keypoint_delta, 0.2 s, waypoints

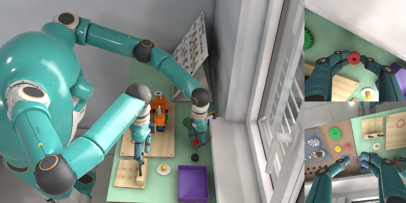R -54 851 755, 0 100 0, 19 0 98, 25, tips 0 -21 145, 12 21 146, -12 21 146. L 156 1078 1016, 0 100 0, 36 0 -93, 22, tips 0 19 144, 12 -20 146, -12 -20 146. Base. Camera 1114, -2 65 76, 100 3 0

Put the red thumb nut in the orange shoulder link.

R500500500499500496501500505t500500500i500500500m500500500 L494460507498500516503500486t500474487i500522491m500523491 B500500500
